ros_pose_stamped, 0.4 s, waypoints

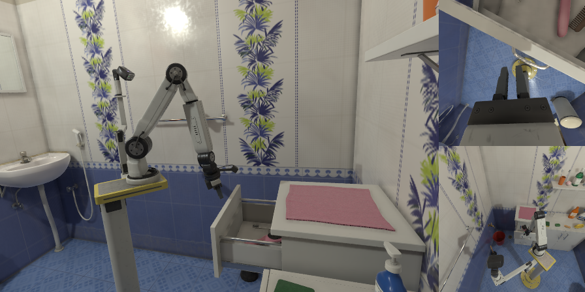R 404 -96 185, 29 5 -96, -22 -97 -12, 13. Camera -26 -993 625, 43 88 -22, 89 -46 -7
pose: {position: {x: 0.4038, y: -0.0959, z: 0.1851}, orientation: {x: -0.982, y: 0.121, z: -0.142, w: 0.042}}
gripper: {position: 0.0129}

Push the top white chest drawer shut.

pose: {position: {x: 0.4068, y: -0.0984, z: 0.1570}, orientation: {x: -0.981, y: 0.120, z: -0.143, w: 0.042}}
